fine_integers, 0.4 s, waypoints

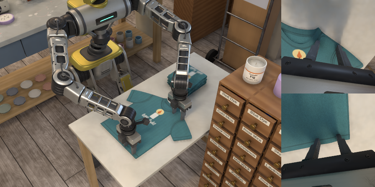R 544 -211 15, 0 0 -100, 100 3 0, 46. L 535 89 14, 0 0 -100, 100 3 0, 46. Base. Camera 1236 -658 1139, -58 43 -70, 62 79 -2
54367,-21143,1453,-21877,-22521,13,4597,53534,8920,1434,21908,22473,52,4577,0,0,0

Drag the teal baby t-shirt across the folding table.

54351,-21157,1135,-21883,-22489,30,3998,53525,8922,1163,21899,22502,56,3974,5,-1,0
